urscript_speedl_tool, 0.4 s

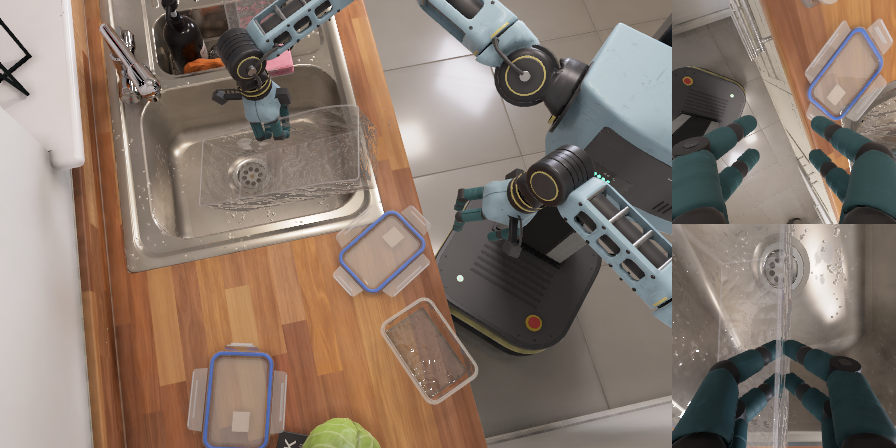R -119 1061 554, 18 98 -12, 8 11 99, 0, tips 18 -6 130, 19 6 130, -19 6 130, -19 -6 130. L 240 958 328, -29 96 3, -94 -30 16, 49, tips 19 32 130, 19 -33 131, -19 -33 131, -19 33 131. Camera 1972, 0 95 32, 100 0 0

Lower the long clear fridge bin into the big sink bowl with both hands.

speedl(in_tool([0.108, 0.024, 0.024, -0.05, -0.15, -0.18]), a=5) # right
rq_move(255) # right
set_thumb([0.000, 0.000, 0.000]) # right
set_index([0.000, 0.000, 0.000]) # right
set_middle([0.000, 0.000, 0.000]) # right
set_ring([0.000, 0.000, 0.000]) # right
speedl(in_tool([0.093, -0.185, 0.048, 0.58, 0.38, 0.05]), a=5) # left
rq_move(141) # left
set_thumb([0.000, 0.000, 0.000]) # left
set_index([0.000, 0.000, 0.000]) # left
set_middle([0.000, 0.000, 0.000]) # left
set_ring([0.000, 0.000, 0.000]) # left
